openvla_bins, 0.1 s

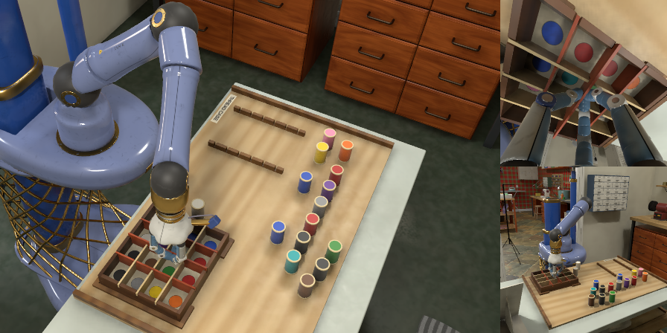R -173 197 1303, -7 68 73, -42 64 -64, 0, tips 0 -9 145, 5 4 145, -5 4 145. Base. Camera 1172, 6 -66 -75

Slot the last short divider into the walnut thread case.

128 129 129 128 128 128 55 128 128 128 128 128 128 128 128 128 128 128 128
